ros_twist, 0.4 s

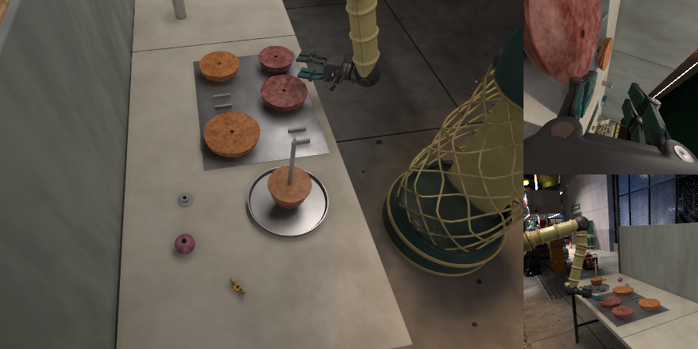R 574 -536 129, 59 -79 -16, 9 -14 99, 54. Base. Camera 1226 327 966, -28 -50 -82, -87 49 0

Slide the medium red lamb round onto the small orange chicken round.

twist: {linear: {x: -0.058, y: -0.169, z: -0.106}, angular: {x: 0.02, y: 0.03, z: -0.37}}
gripper: {position: 0.054}
cmd_vel: {linear: {x: 0.000, y: 0.000}, angular: {z: 0.000}}
